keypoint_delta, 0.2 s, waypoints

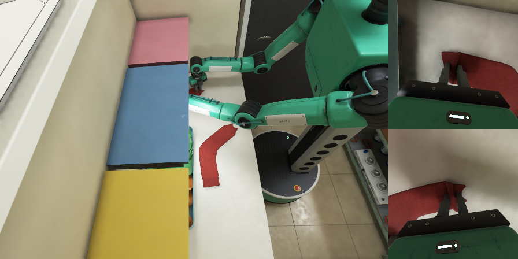R -53 1013 884, 0 100 0, 88 0 47, 19. L -205 1011 650, -31 95 1, 4 0 100, 19. Base. Camera 1027, -7 86 50, 100 8 0

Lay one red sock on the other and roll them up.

R498502499504501502495501498 L500503503501499495501499504 B500500500
